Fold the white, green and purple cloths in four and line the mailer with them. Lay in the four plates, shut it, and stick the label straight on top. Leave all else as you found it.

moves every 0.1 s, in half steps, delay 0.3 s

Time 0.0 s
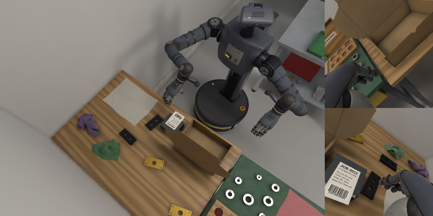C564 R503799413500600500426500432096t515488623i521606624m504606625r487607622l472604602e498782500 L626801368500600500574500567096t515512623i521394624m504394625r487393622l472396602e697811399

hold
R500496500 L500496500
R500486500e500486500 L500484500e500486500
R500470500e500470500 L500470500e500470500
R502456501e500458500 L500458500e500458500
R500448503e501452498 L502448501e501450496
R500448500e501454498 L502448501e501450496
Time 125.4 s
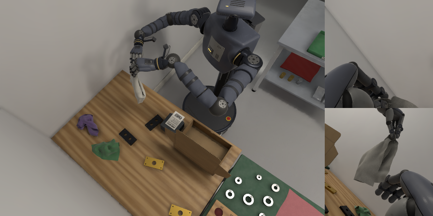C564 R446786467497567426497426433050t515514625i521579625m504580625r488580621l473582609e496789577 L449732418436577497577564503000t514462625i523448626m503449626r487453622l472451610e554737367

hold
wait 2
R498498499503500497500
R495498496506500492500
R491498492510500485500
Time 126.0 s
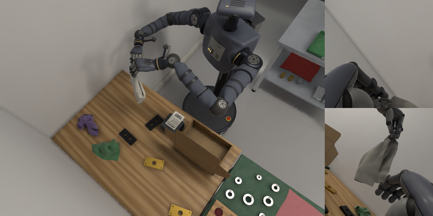C564 R446786467497567426497426433050t515514625i521579625m504580625r488580621l473582609e496789577 L449732418436577497577564503000t514462625i523448626m503449626r487453622l472451610e554737367

R485498490514502478500
R482498487516502474500
R480498486516502474500
R480498486513502475500
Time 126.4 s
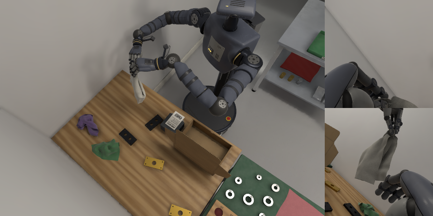C564 R444786466504572431489431428050t515514625i521579625m504580625r488580621l473582609e492785576 L449732418436577497577564503000t514462625i523448626m503449626r487453622l472451610e554737367

R483498486512504473500
R483498486512504473500
R482498485511504475500
R484498484508504475500
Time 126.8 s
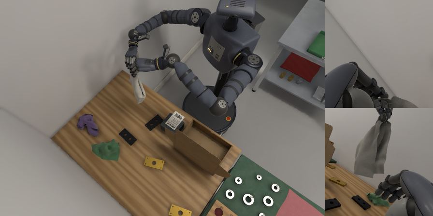C564 R440786463518577438475443422050t515514625i521579625m504580625r488580621l473582609e485781571 L449732418436577497577564503000t514462625i523448626m503449626r487453622l472451610e554737367

R486500486508506475500
R486500486505506475500
R486500486504506477500
R487500484502506476500
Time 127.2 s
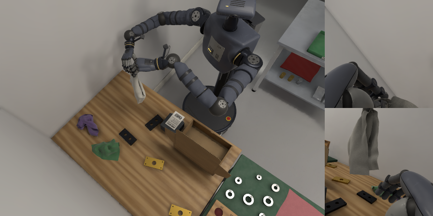C564 R437786460531576443462454419050t515514625i521579625m504580625r488580621l473582609e480779565 L449732418436577497577564503000t514462625i523448626m503449626r487453622l472451610e554737367

R487500484502508476500
R489500483501508477500
R489500483499510476500e490496487
R490500484501510474500
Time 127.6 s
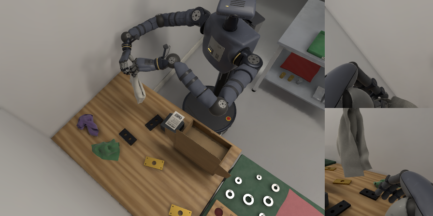C564 R435786457542570442451464421050t515514625i521579625m504580625r488580621l473582609e478779560 L449732418436577497577564503000t514462625i523448626m503449626r487453622l472451610e554737367

R490498484501510474500
R491500482498512475500
R491500482496512473500
R493500484496512473500
